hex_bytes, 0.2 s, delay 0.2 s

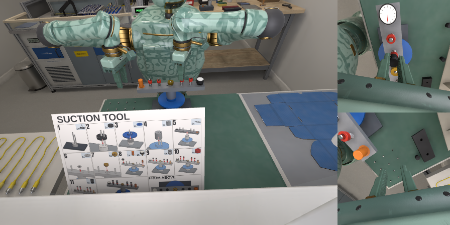R -206 366 563, -1 100 0, -32 0 -95, 30. L 39 377 611, 0 100 0, -32 0 -95, 17. Base. Camera 577, -3 70 72, 100 5 0

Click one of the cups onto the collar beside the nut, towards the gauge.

800800800800800800BAF800800800803808803B7F800800800
